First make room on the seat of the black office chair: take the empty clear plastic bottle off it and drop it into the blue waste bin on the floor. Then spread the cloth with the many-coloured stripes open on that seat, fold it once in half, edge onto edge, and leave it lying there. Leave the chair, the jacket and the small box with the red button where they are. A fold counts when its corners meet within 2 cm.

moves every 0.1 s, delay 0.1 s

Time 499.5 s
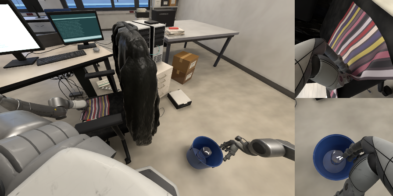C546 R618677301454586477553547571091t510497634i525605636m507605636r489605632e644567228 L361673387471589535412489454000t518456633i525446636m507446635r489449631e358558303

L508499502491500516500t501487495
L508499502491500516500t501487495
L507499502491499516500t501487495
L508498502491499517500t501487495
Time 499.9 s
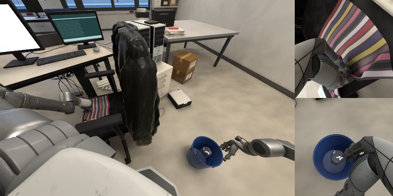C546 R618677301454586477553547571091t510497634i525605636m507605636r489605632e644567228 L363673388449582525418462458000t518456633i525446636m507446635r489449631e360556309

L509497502491500517500t501487495
L510497502491500516500t501487495
L511497503491500516500t501487495
L511496503491500516500t501487495
